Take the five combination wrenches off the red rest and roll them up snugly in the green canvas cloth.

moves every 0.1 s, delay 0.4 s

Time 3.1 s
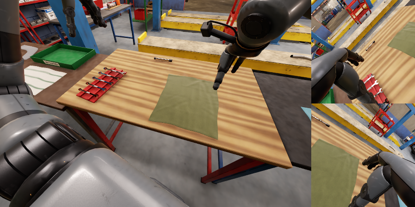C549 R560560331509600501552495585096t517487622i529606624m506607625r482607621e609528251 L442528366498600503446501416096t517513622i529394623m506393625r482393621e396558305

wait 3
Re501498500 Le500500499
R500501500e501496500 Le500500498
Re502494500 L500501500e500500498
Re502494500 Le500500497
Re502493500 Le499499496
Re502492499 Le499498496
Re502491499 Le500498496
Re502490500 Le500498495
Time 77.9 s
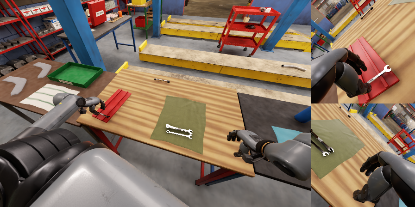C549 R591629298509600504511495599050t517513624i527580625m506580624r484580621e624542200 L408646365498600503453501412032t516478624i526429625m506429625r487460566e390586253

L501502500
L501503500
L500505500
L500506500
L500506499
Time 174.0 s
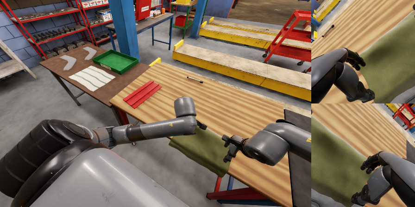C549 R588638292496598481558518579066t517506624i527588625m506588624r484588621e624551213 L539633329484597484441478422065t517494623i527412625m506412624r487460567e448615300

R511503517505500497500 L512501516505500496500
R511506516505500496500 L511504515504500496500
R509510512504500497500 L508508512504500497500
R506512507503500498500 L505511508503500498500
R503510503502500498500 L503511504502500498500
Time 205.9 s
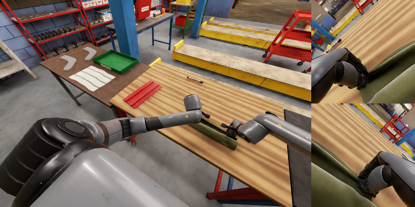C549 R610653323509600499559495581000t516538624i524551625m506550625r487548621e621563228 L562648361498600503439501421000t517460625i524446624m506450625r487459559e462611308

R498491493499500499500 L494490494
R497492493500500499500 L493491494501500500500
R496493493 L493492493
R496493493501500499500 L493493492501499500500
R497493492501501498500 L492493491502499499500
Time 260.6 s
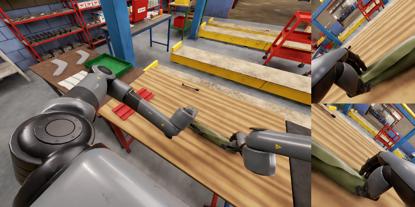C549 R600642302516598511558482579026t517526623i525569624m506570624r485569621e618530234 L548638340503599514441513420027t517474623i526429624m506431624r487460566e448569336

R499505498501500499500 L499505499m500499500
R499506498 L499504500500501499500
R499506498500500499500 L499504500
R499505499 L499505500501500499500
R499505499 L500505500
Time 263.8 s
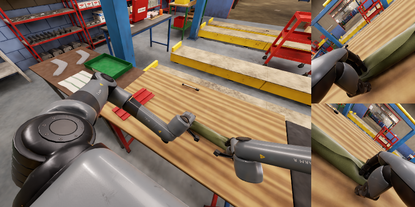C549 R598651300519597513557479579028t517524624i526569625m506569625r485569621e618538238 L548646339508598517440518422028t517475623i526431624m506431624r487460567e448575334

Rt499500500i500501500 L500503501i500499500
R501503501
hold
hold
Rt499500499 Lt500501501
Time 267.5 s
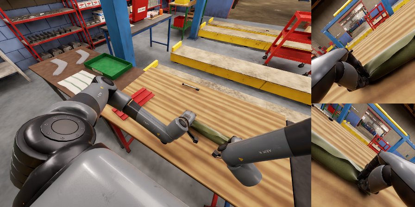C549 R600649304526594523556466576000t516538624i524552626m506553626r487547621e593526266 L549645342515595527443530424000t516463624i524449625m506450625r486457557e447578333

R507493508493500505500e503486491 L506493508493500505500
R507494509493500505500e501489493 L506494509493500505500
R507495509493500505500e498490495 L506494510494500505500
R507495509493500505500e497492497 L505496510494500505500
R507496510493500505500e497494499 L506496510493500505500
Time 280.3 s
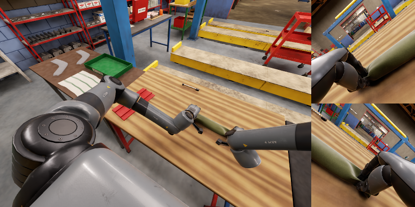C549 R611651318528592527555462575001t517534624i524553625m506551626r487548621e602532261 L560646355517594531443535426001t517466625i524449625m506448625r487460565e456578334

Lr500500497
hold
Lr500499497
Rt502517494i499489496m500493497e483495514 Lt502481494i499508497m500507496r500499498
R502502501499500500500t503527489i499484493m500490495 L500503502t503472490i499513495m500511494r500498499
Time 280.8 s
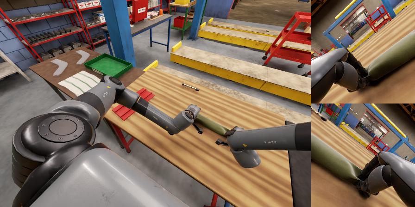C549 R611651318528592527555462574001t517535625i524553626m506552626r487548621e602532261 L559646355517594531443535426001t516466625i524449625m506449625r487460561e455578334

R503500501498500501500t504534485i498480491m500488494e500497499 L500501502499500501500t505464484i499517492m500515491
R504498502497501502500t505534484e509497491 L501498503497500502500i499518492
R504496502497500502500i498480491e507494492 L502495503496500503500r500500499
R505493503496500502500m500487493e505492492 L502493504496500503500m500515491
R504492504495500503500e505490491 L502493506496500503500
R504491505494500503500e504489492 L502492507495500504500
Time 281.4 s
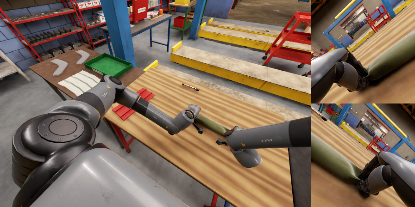C549 R611651318528593526555463575000t516536624i524553625m506552626r487548621e599530263 L560646354517594530443534425000t517465624i524448625m506449624r487458557e456578334

R505491506494500504500t505534484e503490493 L503491507495500504500
R506492506495500504500e501491494 L504493507495500504500
R506493506495500504500e500492495 L505494507495500504500
R506494506494500504500e499493498 L505494508495500504500
R505495507494500504500e497493500 L505494508494500504500
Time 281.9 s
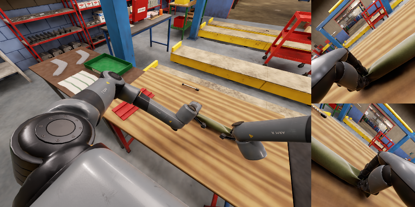C549 R612648320523596518557472578000t516536624i524553625m506552626r487548621e601526259 L560643356511597522441524423000t517464624i524447626m506449624r486458557e456573335

R505496507494500504500e495494502 L505495508494500504500
R506496507494500505500e493494504 L504496508494500505500
R506496507494500505500e492495506 L505496508495500505500
R506496508494500504500e492497506 L505497508495500504500
R507498508494500504500e499502502 L505499508494500504500
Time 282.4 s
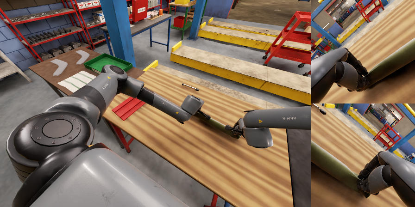C549 R614645323516598508558484580000t516536624i524553625m506552626r487548621e601522257 L563640360504599512439512421000t517464624i524447626m506450624r486458556e460568337

R507499509495499504500e507507497 L505499509495500504500
R507502508496500504500e513512493 L505501509495500504500
R506504507496500504500e515516491 L505503508495500504500
R505505505496500503500e515516492 L504504506496500503500
R504505504497499502500e513515493 L503505504498500502500
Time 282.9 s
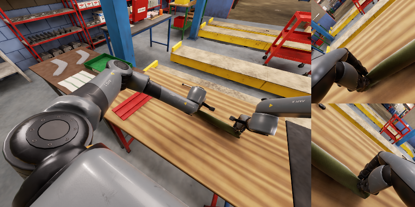C549 R617644326507600496559498580000t516536624i524553625m506552626r487548621e598520259 L566639365496600501439498421000t517464624i524447626m506450624r486458556e466564338

R503504502e510512494 L502505503499500501500
R501504501499500501500 L500504501499500501500
hold
R501501499 L500501501
hold
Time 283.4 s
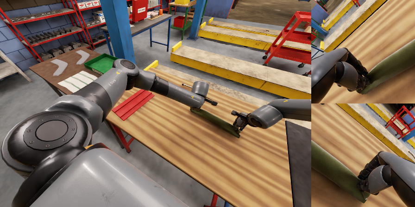C549 R619647330502599489559508581000t516536624i524552625m506552626r487548621e604528256 L568642368490599493439488421000t517464624i524447626m506450624r486458556e472563337

hold
Rt505533485m500488494 L499500500m500514492
Rt503521491i499491496m500497497r499508501 Lt503478491i499509496m500504496r500500502
Rt501497498i501512500m500510498r498521502 Lt501503498i501488500m500485500r500502506
Rt500479499i502523500m500524500r497529501 Lt500520499i502478500m500472500r500501507
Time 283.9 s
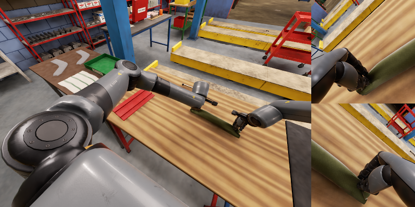C549 R619648330501599489559509580000t516536624i524552625m506552626r487548621e606530255 L569643369489599492439487421000t517464624i524447626m506450624r486458556e473564337

R500500500t500474500i502525499m500526499r498520499 Lt500526500i502475498m500475500r500501506
Rm500518500r499508498 Lm500484500r500501505
Rt500492500r499505499 Lt500508500i501492499
Rt500499500i500502500 Li500498500m500499500
hold
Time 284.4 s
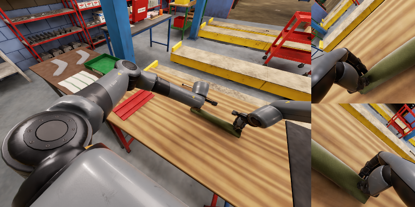C549 R619648330501599488559509580014t517532623i525563625m506563625r486568623e606530255 L568643369489599492440487421016t517468623i525437626m506435624r487459562e473563337

Lt500499500
Rr500501500
hold
R499499500e504503496 L500499500
R499497500e505503494 L500498500
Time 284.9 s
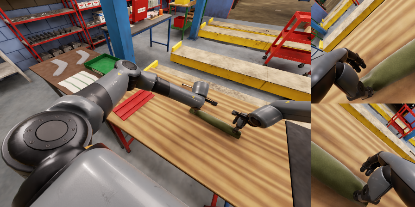C549 R619648330501599488559509580051t517513623i527580625m506580625r485579621e606530255 L569643369489599492440487421051t517487623i527420624m506420624r487460567e473563337

R501496499e505501494 L500496500
R501493500e505500494 L500492500
R500490500e505498493 L501489500
R500487500e505497490 L500487501501500499500
R501484500501500499500e507496488 L499484501
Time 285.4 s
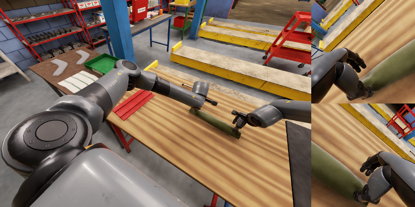C549 R619647330501599488559509580050t517513623i527580625m506580625r484580621e607531254 L569642369489599492439487421050t517486623i527420624m506420624r487460567e473563337

R501482497502500498500e508494485 L496482500501500499500
R501480493502500499500e508492482 L494479499502500499500
R499479489503500499500e509490478 L490479495503500498500
R498477486504500498500e507485478 L486478493504500497500
R496478481503500497500e505484476 L482479490503500497500
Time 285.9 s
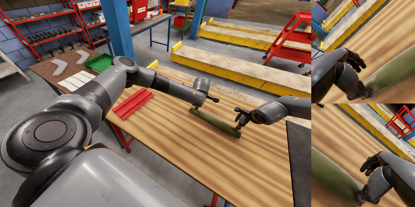C549 R620641330502599489559508581050t517514623i527580625m506580625r484580621e610529249 L569636369490599493439488421050t517486623i527420624m506420624r487460567e471560338

R494480478503500497500e507490472 L479480488503500498500
R494481478503500497500e507491471 L480480487503500498500
R495483479503500498500 L482483486503500498500
R495487481503500498500 L485487487503500499500
R496489484 L488489490502500499500
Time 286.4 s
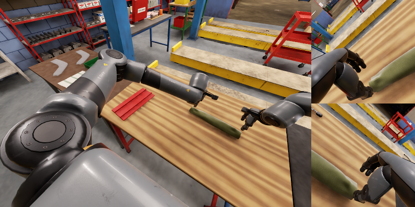C549 R619629324505600495559501581050t517514623i527580625m506580625r484580621e614523237 L562624366494600499439496421050t517486623i527420624m506420624r487460567e461554339

R496492488501500499500 L490492493501500499500
R497495492501500499500 L493495496501500499500
L497497498
R500499499
R501500500500500500500 L500500500
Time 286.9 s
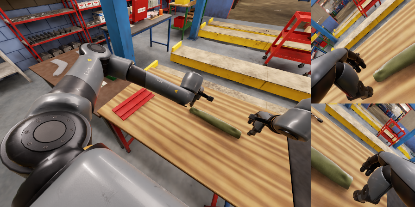C549 R617620314510600501559493581050t517514623i527580625m506580625r484580621e617518224 L553615360498600505439503421050t517486623i527420624m506420624r487460567e449550339

hold
hold
R499500500
hold
hold
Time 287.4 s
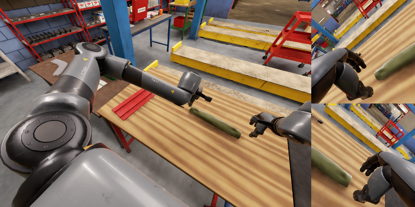C549 R616619311511599502559492580050t517514623i527580625m506580625r484580621e617517221 L551614358499600506439504421050t517486623i527420624m506420624r487460567e447549339

hold
hold
hold
hold
hold
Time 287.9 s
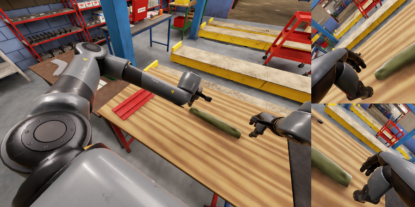C549 R616619312511599502559492580050t517514623i527580625m506580625r484580621e617518221 L551614358499600506439504421050t517486623i527420624m506420624r487460567e447549339

hold
hold
hold
hold
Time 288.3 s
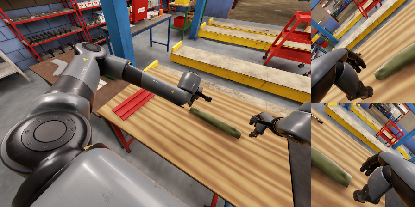C549 R616619312511599502559492580050t517514623i527580625m506580625r484580621e617518221 L551614358499600506439504421050t517486623i527420624m506420624r487460567e447549339

hold
hold
hold
hold
hold
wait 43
done
